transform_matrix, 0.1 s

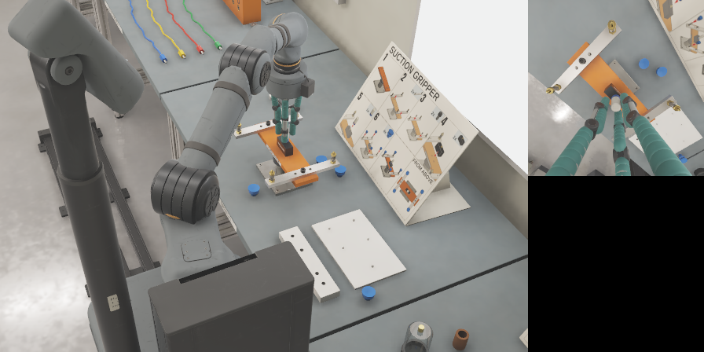R 545 -408 153, 0 0 -100, 0 -100 0, 26. Base. Camera -695 229 1273, 67 -31 -67, -42 -91 0
matrix: 1.000 0.005 -0.004 0.545 0.005 -1.000 -0.004 -0.408 -0.004 0.004 -1.000 0.153; gripper: 0.026
base: 0.000 0.000 0.000

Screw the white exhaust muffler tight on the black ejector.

matrix: 0.877 0.481 -0.002 0.545 0.481 -0.877 -0.005 -0.408 -0.004 0.004 -1.000 0.153
